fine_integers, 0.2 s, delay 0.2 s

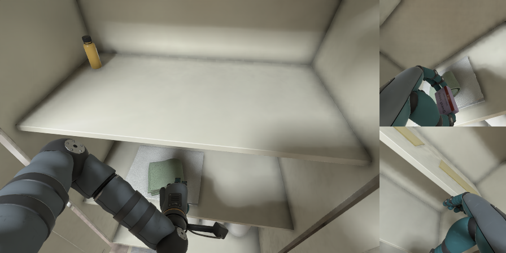R 291 -35 1314, 32 -8 -94, 94 -6 33, 96, tips 15 -12 123, 21 106 124, 4 106 125, -13 107 122, -28 104 102. L 393 71 678, 29 5 -96, -94 -16 -29, 50, tips 15 -14 124, 24 -79 125, 7 -79 125, -10 -42 56, -22 -41 51. Camera 134 11 1263, 70 9 -71, 13 -99 0
29112,-3541,131429,20889,19355,2740,9600,1493,-1204,12306,2111,10564,12424,395,10632,12533,-1255,10668,12163,-2815,10435,10223,39262,7138,67769,-22218,18670,-2779,4996,1534,-1399,12415,2400,-7893,12524,681,-7898,12524,-1040,-4216,5598,-2188,-4116,5117

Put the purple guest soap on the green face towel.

29112,-3492,131415,20894,19349,2740,9600,1492,-1200,12307,2112,10562,12425,393,10631,12533,-1256,10666,12164,-2816,10434,10224,46153,13512,65479,-22657,18094,-2773,3544,1667,-3142,12126,2255,-6965,12371,640,-6958,12255,-1062,-4239,5576,-2142,-4117,5108
